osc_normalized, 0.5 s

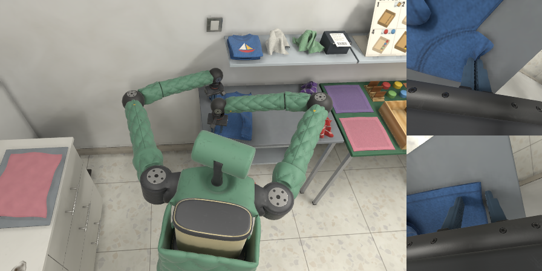R 611 37 751, 0 -2 -100, 0 100 -2, 40. L 855 85 744, 0 1 -100, -50 86 0, 3. Base. Camera -488 7 2120, 61 6 -79, 14 -99 3

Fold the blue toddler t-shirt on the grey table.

[-0.003, 0.016, -0.032, -0.044, -0.004, -0.001, 0.35, 0.000, 0.002, -0.001, 0.000, 0.000, 0.000, 1.00, 0.000, 0.000, 0.000]
